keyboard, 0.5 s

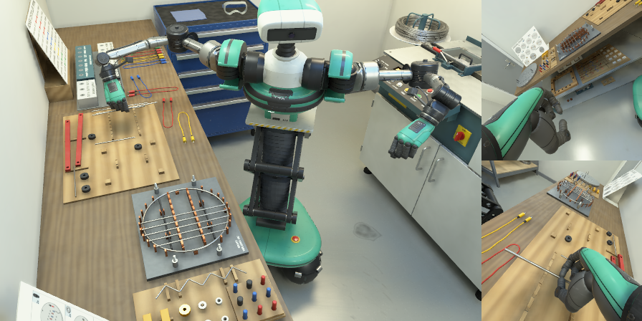R -464 878 1424, 15 97 21, 33 15 -93, 0, tips 18 38 106, 19 52 108, 6 45 64, -10 42 57, -22 42 52. L 516 771 987, 0 100 -1, 86 1 50, 5, tips 18 -32 106, 18 -61 108, 6 -44 74, -10 -41 66, -22 -39 59. Base. Camera 965, 1 63 78, 100 -1 0

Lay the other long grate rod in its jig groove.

R> d60 r1 s104 k3 l1
